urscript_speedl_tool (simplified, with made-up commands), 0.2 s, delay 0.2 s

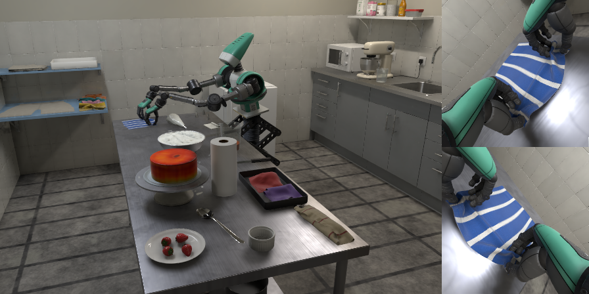R -556 739 2696, -1 100 -1, -72 -1 -70, 21, tips 14 25 124, 21 59 126, 4 63 125, -13 61 122, -28 60 109. L -484 739 2554, -1 100 0, 100 1 -2, 21, tips 14 -25 124, 21 -61 125, 4 -60 125, -12 -61 122, -28 -61 109. Base. Camera 1594, 0 34 94, 100 1 0

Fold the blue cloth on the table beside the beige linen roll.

right: speedl(in_tool([0.000, 0.002, 0.005, 0.00, 0.00, 0.00]), a=5)
right: rq_move(242)
right: set_thumb([0.000, 0.013, 0.000])
right: set_index([0.000, -0.023, -0.004])
right: set_middle([0.000, -0.015, 0.000])
right: set_ring([0.000, -0.018, 0.000])
right: set_little([0.000, -0.013, 0.000])
left: speedl(in_tool([0.000, 0.000, 0.002, 0.00, 0.00, 0.00]), a=5)
left: rq_move(242)
left: set_thumb([0.001, -0.015, 0.000])
left: set_index([0.000, 0.017, 0.001])
left: set_middle([0.000, 0.015, 0.000])
left: set_ring([0.000, 0.016, 0.000])
left: set_little([0.000, 0.012, 0.000])
set_base([0.000, 0.000, 0.00])
